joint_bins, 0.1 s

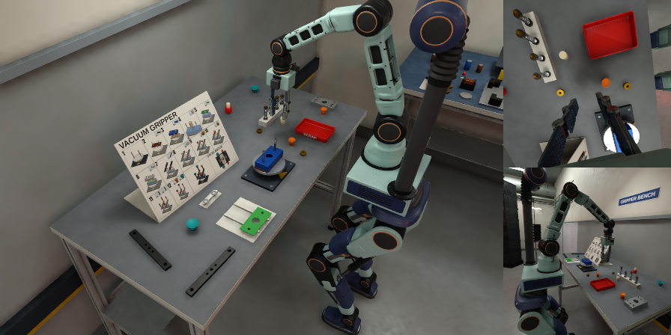R joints -10 16 -14 109 5 56 -97, 466 -11 992, 0 1 -100, -100 -1 0, 44. Torso joints 330. Base. Camera -167 1172 1857, 41 -63 -65, -84 -54 0

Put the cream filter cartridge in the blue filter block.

133 134 123 122 132 128 117 80 128 128 128 128
